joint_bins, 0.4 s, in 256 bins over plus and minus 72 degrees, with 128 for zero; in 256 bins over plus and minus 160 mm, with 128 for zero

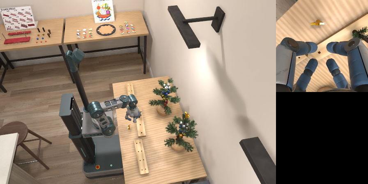R joints 61 -81 -19 128 1 71 7, 360 -70 188, 0 -1 -100, 98 20 0, 33, tips 0 -26 157, 26 0 157, 0 26 157, -26 0 157. Torso joints 595. Base. Camera 303 -984 1665, 7 63 -77, 99 -12 -1

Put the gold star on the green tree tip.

129 119 121 149 128 114 135 53 128 128 128 128 128 128 128 128 128 128 128 128 128 128 128 128
